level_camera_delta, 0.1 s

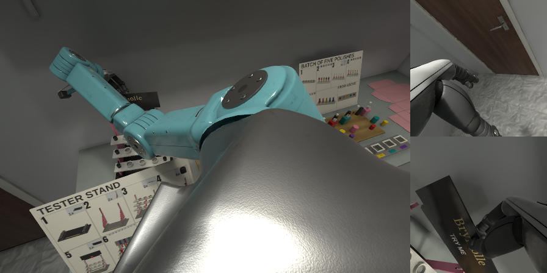R -298 437 565, 40 91 8, -19 0 98, 0, tips 15 40 124, 20 53 126, 4 53 125. L -475 198 -163, 0 100 0, 95 0 -32, 96, tips 15 12 123, 21 -106 124, 4 -106 125. Base. Head -71 50. Camera 750, 0 76 65, 100 0 0

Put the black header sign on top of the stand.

R500501500500499500501t502516493i500486494m501495498 L500500500 B500500500
